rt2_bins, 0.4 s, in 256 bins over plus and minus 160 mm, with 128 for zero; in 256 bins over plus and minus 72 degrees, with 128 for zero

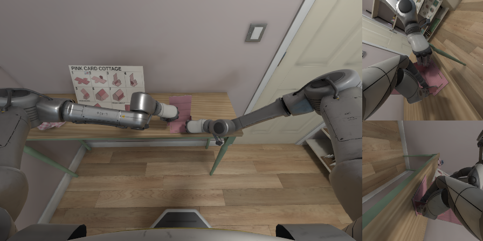R 607 -55 20, 77 11 -63, -15 99 0, 0, tips 17 39 133, 19 52 134, 7 49 66, -11 47 60. L 594 55 79, 42 4 -91, -9 100 0, 0, tips 15 -29 133, 21 -40 130, 7 -47 71, -11 -44 63. Base. Head 0 49. Camera 132 0 606, 66 0 -75, 0 -100 0

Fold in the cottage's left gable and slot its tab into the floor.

0 128 128 128 128 128 128 255 128 128 128 128 128 128 128 128 128 128 128 128 126 115 124 128 119 130 254 128 127 127 128 128 128 128 128 126 128 127 127 128 128 128 128 128
